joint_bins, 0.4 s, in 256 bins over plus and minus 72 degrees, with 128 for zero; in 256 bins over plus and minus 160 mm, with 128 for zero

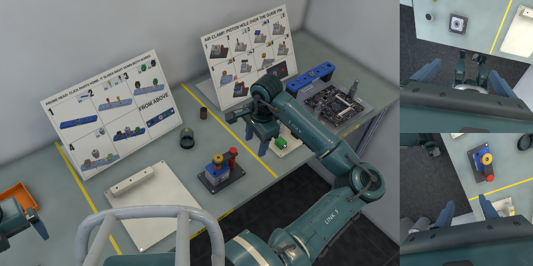R joints 95 89 -75 102 -85 110 111, 351 -492 1083, 0 0 -100, 99 -13 0, 56. L joints 125 39 -88 108 -56 104 -106, 354 137 1202, 0 0 -100, 0 -100 0, 110. Torso joints 405. Base. Camera -74 -2 1860, 54 -37 -76, -57 -82 0

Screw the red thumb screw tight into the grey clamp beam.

done
